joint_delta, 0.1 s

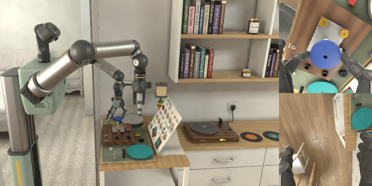R joints 133 25 -122 86 -83 38 52, 571 -198 453, 0 0 -100, 0 100 0, 126, tips 0 -75 145, 23 74 147, 0 74 147, -23 74 147. L joints 98 65 -118 112 -70 -3 -17, 440 366 147, -2 -1 -100, 88 48 -2, 59, tips 0 39 145, 23 -82 143, 0 -38 147, -23 -82 143. Torso joints 833. Base. Camera 519 -1476 954, 4 95 -32, 100 -3 2

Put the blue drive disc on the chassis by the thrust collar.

L496500499498504498497485t500494500i500500500m500509499r500500500 B500500500
